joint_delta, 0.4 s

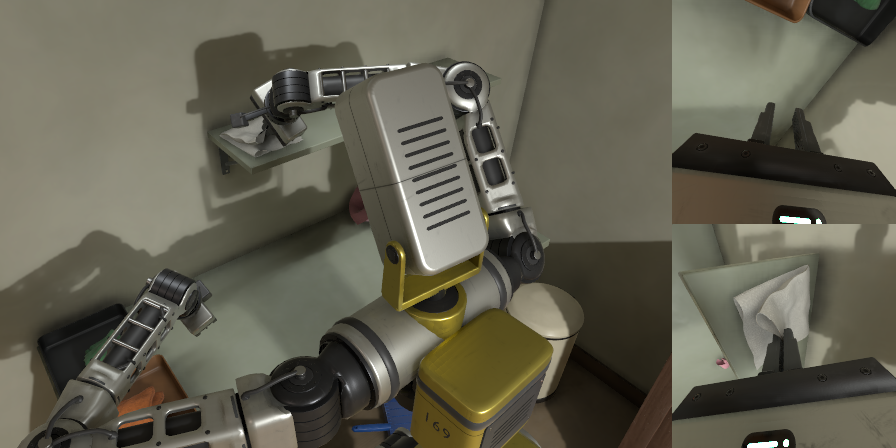R joints 142 13 -115 83 -86 79 -30, 549 -77 406, 71 -22 -67, 70 15 69, 2. L joints 84 69 -83 127 73 -61 -25, 444 193 140, 49 -32 -81, 87 13 47, 26. Torso joints 323. Base. Camera -303 468 917, 61 -52 -60, -65 -76 0

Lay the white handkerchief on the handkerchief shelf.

R504510502540503504530499
